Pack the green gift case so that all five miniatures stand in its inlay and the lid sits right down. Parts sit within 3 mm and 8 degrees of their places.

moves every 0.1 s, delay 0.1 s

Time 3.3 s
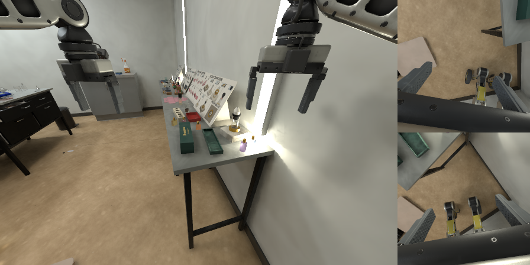C529 R547528328500600500598500479110e588505278 L431534343500600500598500479110e400492279 E512529

hold
E510502
E534508
E568516
E600524
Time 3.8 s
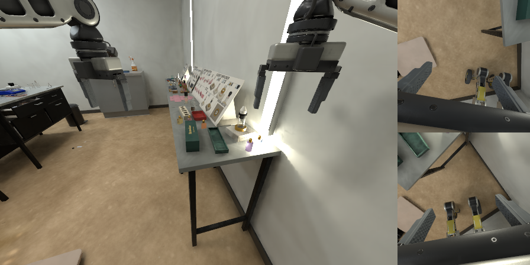C530 R554528324500600500596500472110e591505272 L440533348500600500596500472110e404491287 E516530

E621529
E625530
E612526
E584520
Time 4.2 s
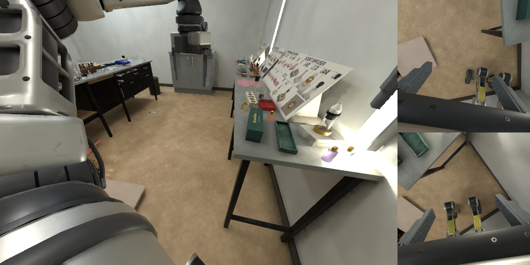C537 R593525288500600500571500430110e601502224 L504531363500600500571500430110e443489326 E544537

hold
hold
hold
hold
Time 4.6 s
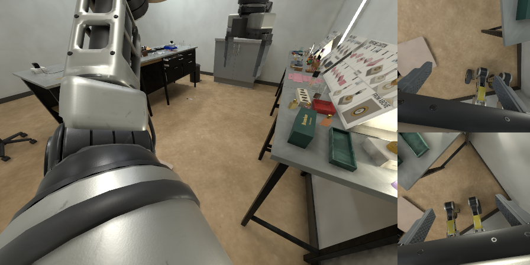C540 R604524267500600500554500416110e597501202 L533530360500600500554500416110e466488337 E557540

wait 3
E496500
E479503
E451507
E418512
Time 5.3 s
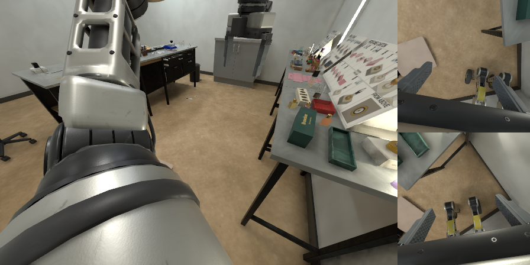C540 R603524268500600500555500417110e598501204 L531530360500600500555500417110e464488336 E556540

E388517
E364520
E349522
E344523
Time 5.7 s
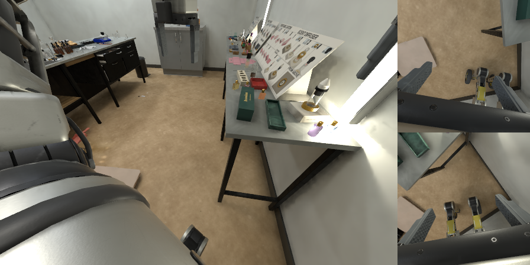C544 R579523308500600500584500446110e600500246 L476529362500600500584500446110e424486313 E532544

E350522
E366520
E392516
E425511
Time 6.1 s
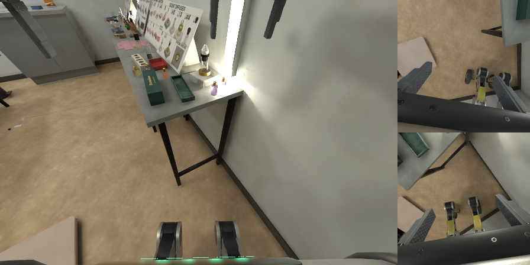C549 R516521340500600500600500508110e570498304 L401527322500600500600500508110e389485252 E495549

hold
hold
hold
hold
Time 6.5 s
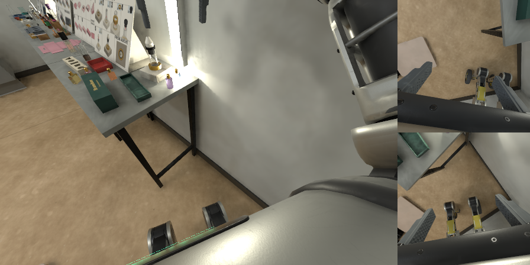C551 R488520342500600500594500533110e549497320 L381526294500600500594500533110e388484223 E480551

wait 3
B500500501
B500500507
B500500516
B500500525
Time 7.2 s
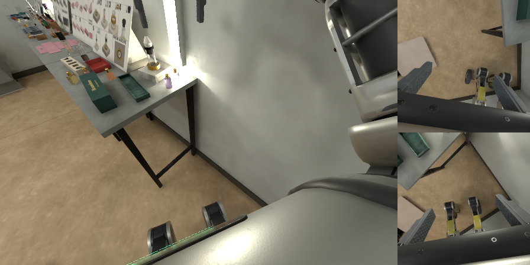C551 R487520341500600500594500534110e549497320 L381526293500600500594500534110e388484223 E480552

R499500500 L499500499 B500500534
B500500543
B500500551
B500500558
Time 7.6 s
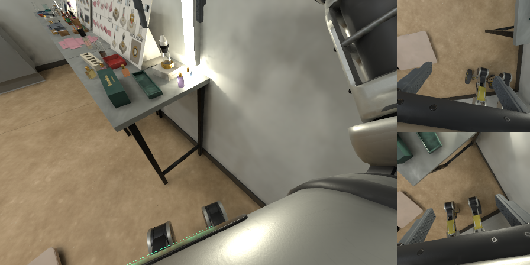C551 R487520341500600500594500534110e548497320 L381526293500600500594500534110e388484222 E480552

L500500499 B500500565
R499500499 B500500570
B500500575
B500500578
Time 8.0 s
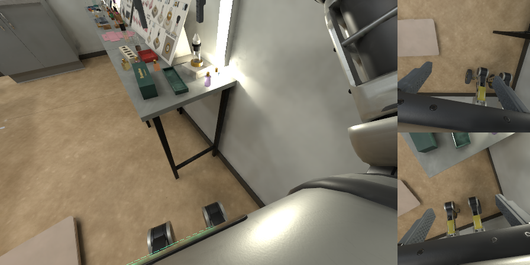C551 R487520341500600500594500533110e548497320 L381526293500600500594500534110e388484222 E480552

B500500581
B500500582
B500500582
B500500581
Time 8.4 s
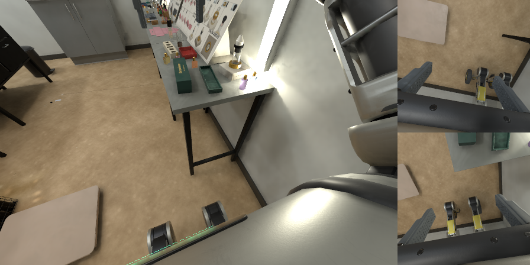C551 R487520341500600500594500534110e548497320 L381526293500600500594500534110e388484222 E480552

B500500580
B500500577
B500500573
L500500500 B500500567
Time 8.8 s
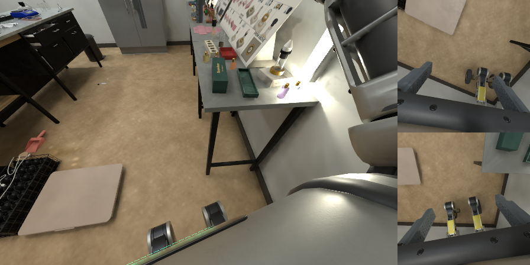C551 R487520341500600500594500534110e548497320 L381526293500600500594500534110e388484222 E480552

B500500561
B500500555
B500500548
B500500539
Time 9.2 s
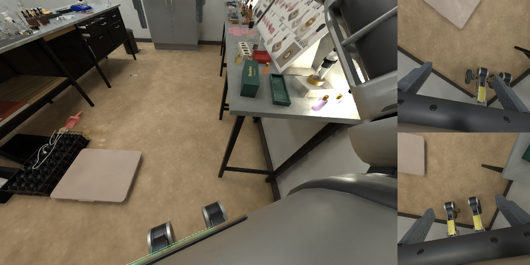C551 R487520341500600500594500534110e548497320 L381526293500600500594500534110e388484222 E480552

R501500501 L501500501 B500500530
B500500521
B500500512
R501500500 L500500501
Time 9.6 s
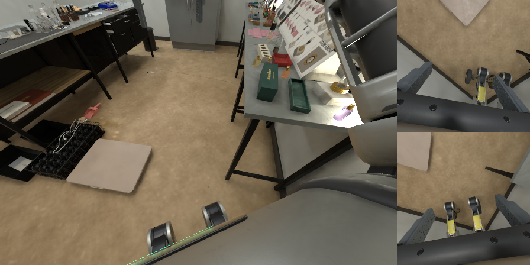C551 R487520341500600500594500534110e548497321 L381526293500600500594500534110e388484222 E480552

hold
hold
hold
hold
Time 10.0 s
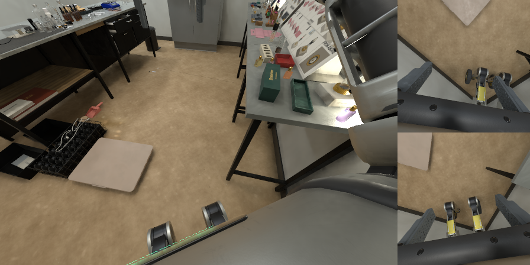C551 R487520341500600500594500534110e549497320 L381526293500600500594500534110e388484223 E480552

B503500500
B513500500
B527500500
B542500500
B552500500
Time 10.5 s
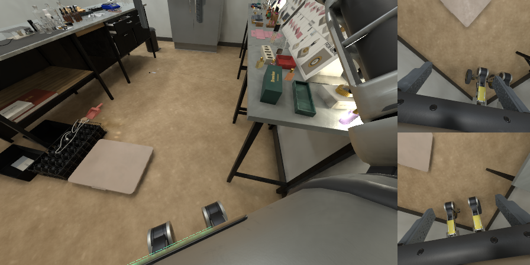C551 R487520341500600500594500534110e548497321 L381526293500600500594500534110e388484223 E480552

B558500500
B559500500
B555500500
B547500500
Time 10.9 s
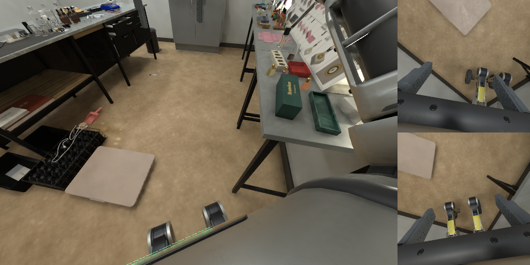C551 R487520341500600500594500533110e549497320 L381526293500600500594500534110e388484223 E480552

B535500500
B521500500
hold
B504500497
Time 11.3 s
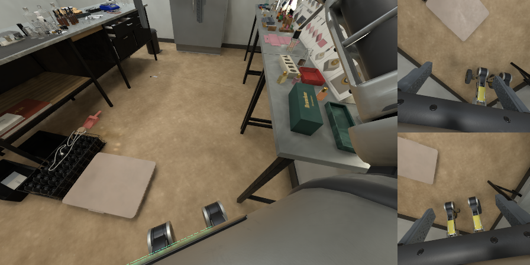C551 R487520341500600500594500533110e549497320 L381526293500600500594500534110e388484222 E480552

B509500493
B518500488
B525500484
B531499480
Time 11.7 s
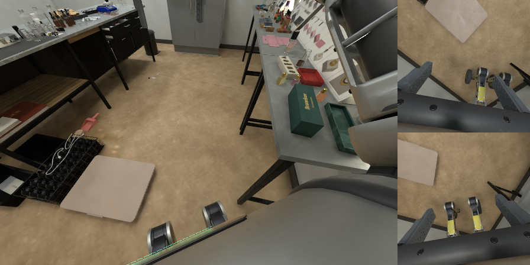C551 R487520341500600500594500534110e549497320 L381526293500600500594500534110e388484223 E480552

L500500501 B537499476
B543499472
B548499468
R501500501 B553498465
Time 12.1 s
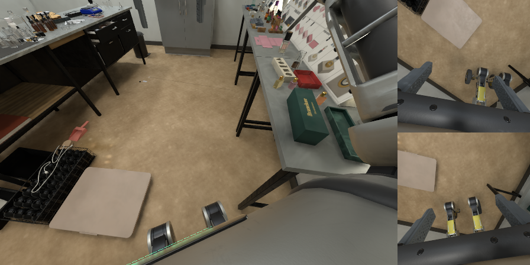C551 R487520341500600500594500534110e549497320 L381526293500600500594500534110e388484223 E480552

L501500501 B557498463
B561498460
B564498458
B567497456
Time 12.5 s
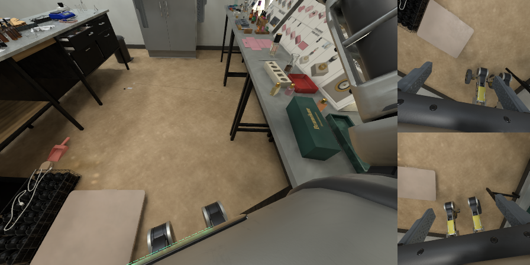C551 R488520342500600500594500534110e549497320 L381526294500600500594500534110e388484223 E480552

R500501500 B570497454
B572497452
B573497451
B573496451
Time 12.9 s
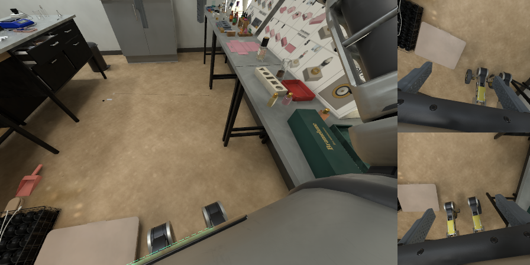C551 R488520341500600500594500534110e549497320 L381526294500600500594500534110e388484223 E480552

B574496452
B574497452
B572497452
B570497453
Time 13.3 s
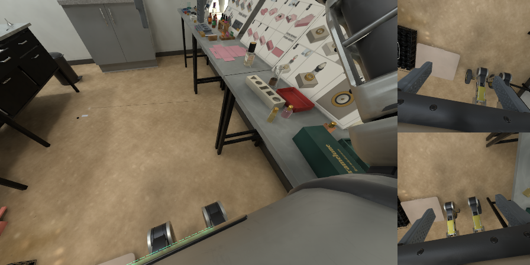C551 R488520341500600500594500534110e549497323 L381526294500600500594500534110e387484229 E480552

B568497455
B566497457
B563498459
B559498461
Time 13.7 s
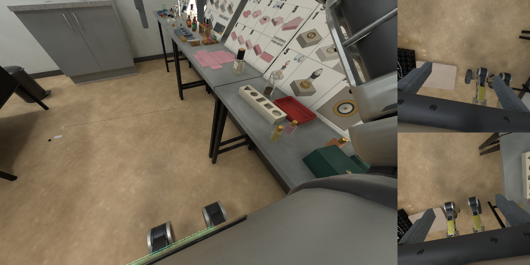C551 R488520341500600500594500533110e549497320 L381526294500600500594500534110e388484223 E480552

B554498464
B549498467
B544499471
B539499474
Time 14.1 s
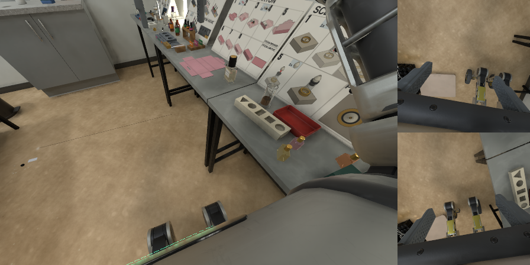C551 R488520341500600500594500534110e549497320 L381526294500600500594500534110e388484223 E480552

B533500478
L500500499 B527500482
R499499499 L499500498 B520500487
B514500491
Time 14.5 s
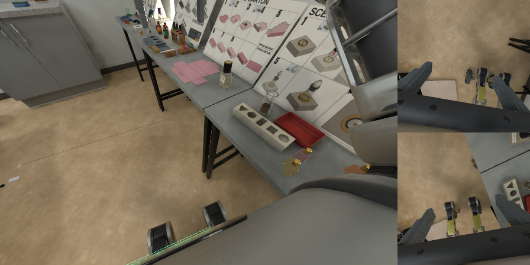C551 R488520341500600500594500534110e549497320 L381526294500600500594500534110e388484223 E480552

B507500495
hold
hold
hold
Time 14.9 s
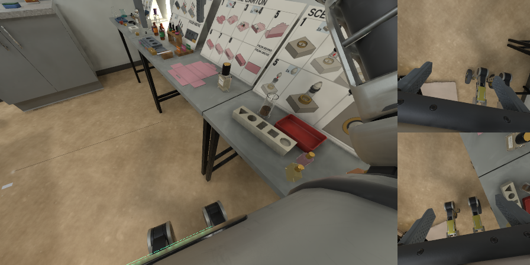C551 R487520341500600500594500534110e549497320 L381526293500600500594500534110e388484223 E480552

hold
hold
hold
B500500498
B500500490
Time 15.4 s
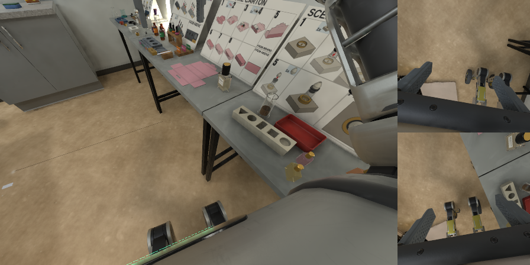C551 R487520341500600500594500534110e549497320 L381526293500600500594500534110e388484223 E480552

B500500480
L501500501 B500500468
R501500500 B500500458
B500500449
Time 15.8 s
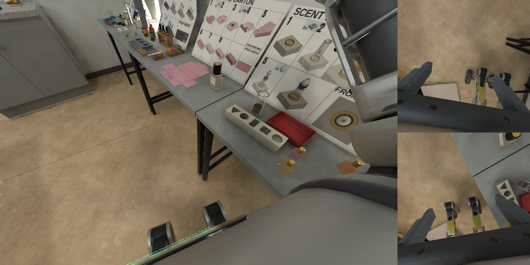C551 R487520341500600500594500534110e547497321 L381526293500600500594500534110e388484221 E480552

B500500441
L500500501 B500500434
R501500500 B500500428
B500500424
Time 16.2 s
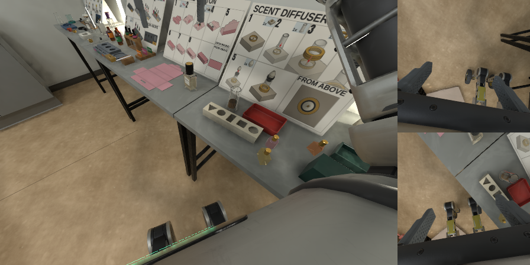C551 R488520341500600500594500533110e546497322 L381526294500600500594500534110e388484220 E480552

L501500500 B500500421
R500500500 B500500420
B500500420
B500500422
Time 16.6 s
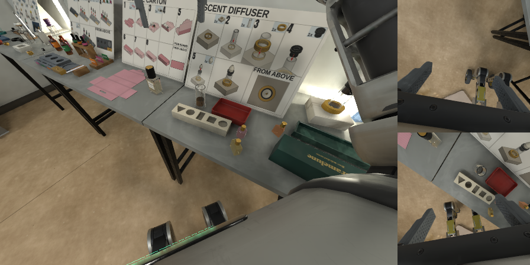C551 R488520341500600500594500534110e546497322 L381526294500600500594500534110e388484220 E480552

B500500425
B500500430
B500500436
B500500443
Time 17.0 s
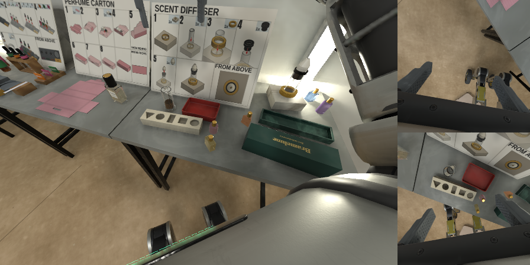C551 R488520341500600500594500534110e547497321 L381526294500600500594500534110e388484220 E480552

B500500451
R499500500 L499500499 B500500461
B500500472
B500500482
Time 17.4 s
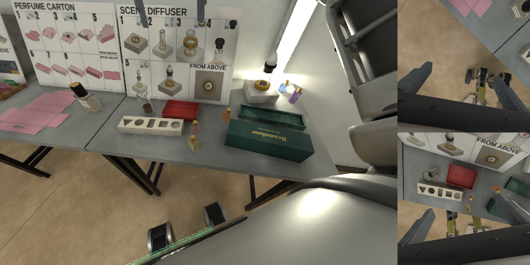C551 R488520341500600500594500534110e548497321 L381526294500600500594500534110e388484222 E480552

hold
R499500500 L500500499
hold
hold
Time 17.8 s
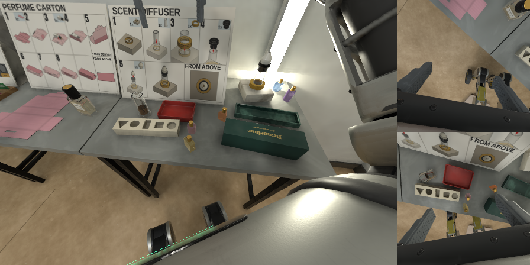C551 R487520341500600500594500534110e549497320 L381526293500600500594500534110e388484223 E480552

hold
R497502499500503500500
R494505497500507500496e499497498
R491509495500512500500e499493497
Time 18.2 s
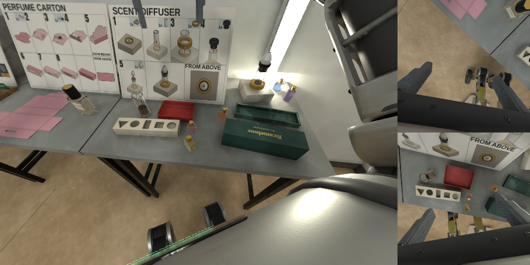C551 R486521341500600500595500531110e548497320 L381526293500600500594500534110e388484223 E480552

R490510495500515500500e499492496
R488511495500517500497e498492495
R487512494500518500495e496492495
R487512494500518500500e496495496
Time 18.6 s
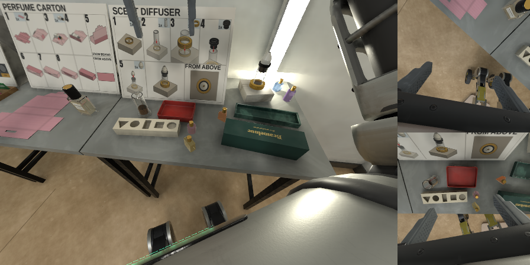C551 R482525339500600500600500508101e547494319 L381526293500600500594500534110e388484223 E480552

R487513494500518500500
R487513494500519501500
R487513494500519501496
R487513495500518500500
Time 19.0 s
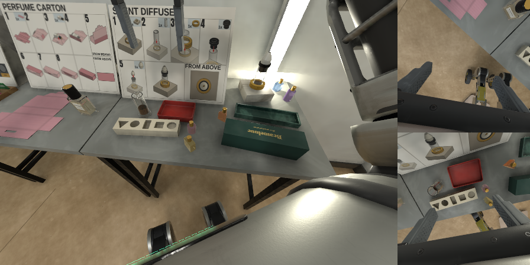C551 R476531336500600500598500480097e544493318 L381526293500600500594500534110e388484223 E480552

R487513495500518500500
R487512494500518500500
R487512494500518500496
R487513494500518500500
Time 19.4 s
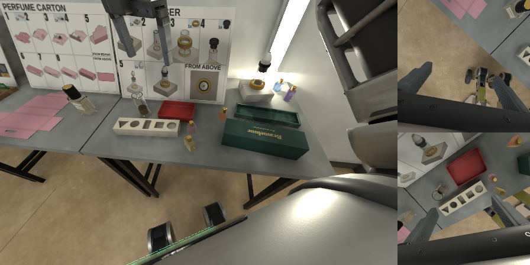C551 R471536334500600500589500455093e540494318 L381526293500600500594500534110e388484223 E480552

R487513494500518500497
R488512494500518500500
R488511494500518500500
R488512494500518501500
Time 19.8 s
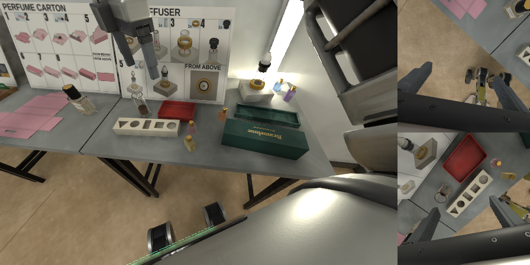C551 R465542332501600500574500432090e536495318 L381526293500600500594500534110e388484223 E480552

R488513494500518501496
R487513494500518500500
R487512494500518500500
R487512494500519500500
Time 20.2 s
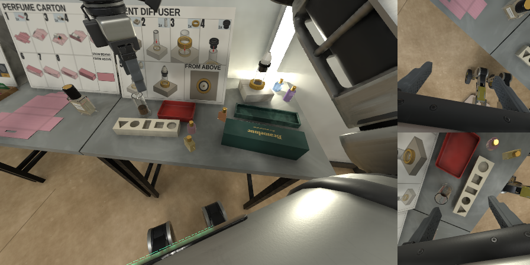C551 R460547329500600500553500415086e531496317 L381526293500600500594500534110e388484223 E480552

R487512494500519500496e488499495
R487513494500518500500
R488512495501518500500
R488513495500518500500
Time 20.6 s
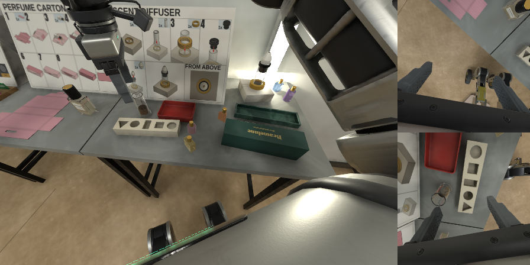C551 R454553326500600500527500404082e526497315 L381526293500600500594500534110e388484223 E480552

R488513494500518501495
R489512494500516501500
R491509495500513500500
R493507497500510500500
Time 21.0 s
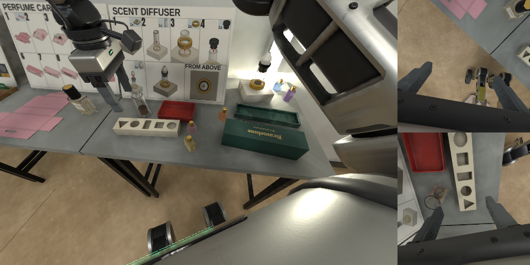C551 R450558324500600500502500400077e521498314 L381526293500600500594500534110e388484223 E480552

R495505498500507500500
R498503499500504500500
R499501500500501500497
R500500500500500500497
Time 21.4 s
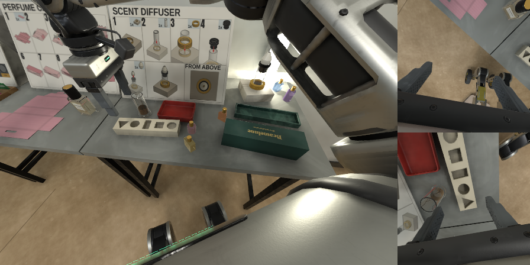C551 R448560323500600500493500400076e519499313 L381526293500600500594500534110e388484223 E480552

hold
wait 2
R504503501
R509507500500500500497
R515512499
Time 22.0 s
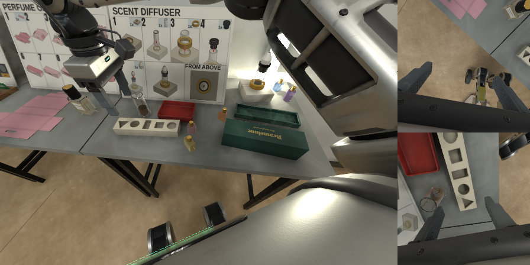C551 R448560323500600500493500400074e520499313 L381526293500600500594500534110e388484223 E480552

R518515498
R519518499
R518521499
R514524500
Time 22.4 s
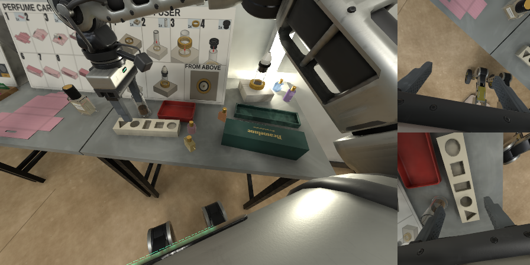C551 R455566323500600500493500400071e526500317 L381526293500600500594500534110e388484223 E480552

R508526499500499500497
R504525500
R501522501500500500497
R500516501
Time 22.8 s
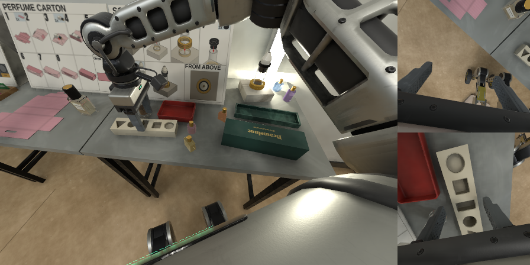C551 R460577323500600500494500400068e529504320 L381526293500600500594500534110e388484223 E480552

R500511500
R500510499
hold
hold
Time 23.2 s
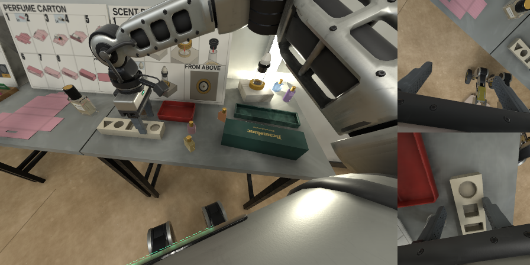C551 R459580323500600499494499400066e529506320 L381526293500600500594500534110e388484223 E480552

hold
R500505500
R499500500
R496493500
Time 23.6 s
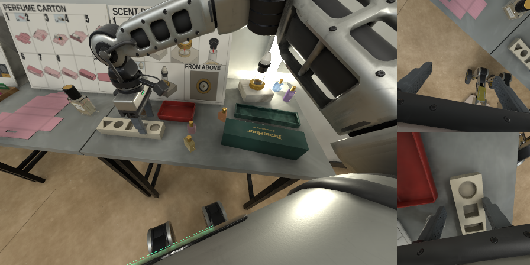C551 R459580323500600498494498400066e529506320 L381526293500600500594500534110e388484223 E480552

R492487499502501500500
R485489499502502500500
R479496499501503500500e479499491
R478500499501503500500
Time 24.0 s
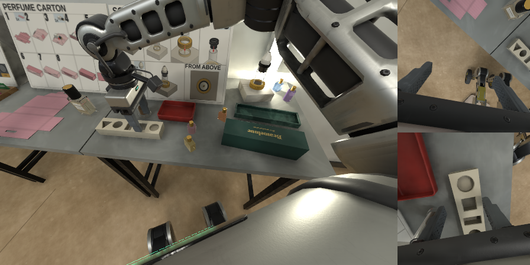C551 R456576322500600500492500400066e526504319 L381526293500600500594500534110e388484223 E480552

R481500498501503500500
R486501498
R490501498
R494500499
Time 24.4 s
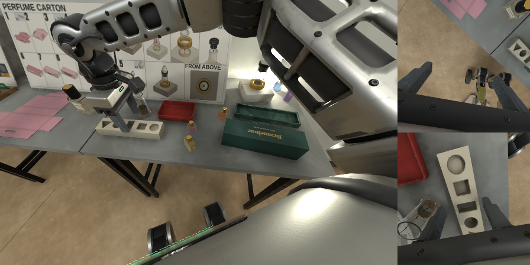C551 R448576322501600501488501401066e518505315 L381526293500600500594500534110e388484223 E480552

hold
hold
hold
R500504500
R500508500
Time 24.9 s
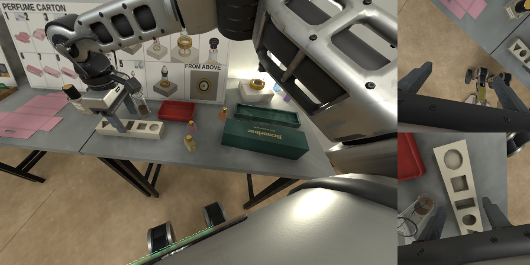C551 R446576321500600501489501401066e517506315 L381526293500600500594500534110e388484223 E480552

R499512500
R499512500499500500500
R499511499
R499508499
